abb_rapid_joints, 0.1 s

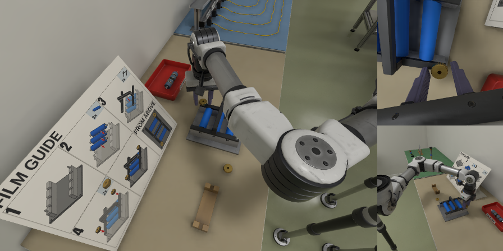R joints -54 95 89 110 85 89 12, 711 -7 69, 0 0 -100, 92 38 0, 37. Torso joints 601. Base. Camera 590 429 576, 22 -52 -82, -94 -33 -4
MoveAbsJ [-54.2,95.4,89.2,109.7,84.6,89.0,12.0], vmax, fine, tool0;
g_MoveTo 36.8;
Set_torso [601.3];
Set_base [0.0,0.0,0.0];

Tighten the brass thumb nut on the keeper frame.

MoveAbsJ [-54.2,95.6,89.4,109.7,84.5,88.7,-15.0], vmax, fine, tool0;
Set_base [-0.1,0.1,0.0];
